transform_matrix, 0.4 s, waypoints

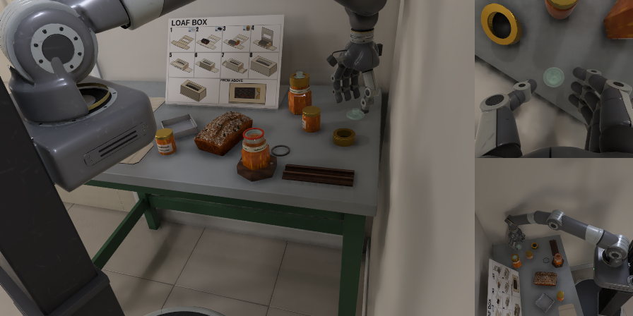R 780 -178 61, -1 1 -100, 53 85 1, 66, tips 0 -45 176, 30 43 178, 0 44 178, -30 43 178. Base. Camera -179 -592 568, 60 58 -56, 63 -76 -11
matrix: -0.846 0.533 -0.005 0.780 0.532 0.846 0.012 -0.178 0.011 0.007 -1.000 0.061; gripper: 0.066; thumb: 0.000 -0.045 0.176; index: 0.030 0.043 0.178; middle: 0.000 0.044 0.178; ring: -0.030 0.043 0.178
base: 0.000 0.000 0.000

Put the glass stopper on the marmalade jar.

matrix: -0.855 0.519 0.004 0.780 0.519 0.855 0.005 -0.179 -0.001 0.006 -1.000 0.022; middle: 0.000 0.043 0.178
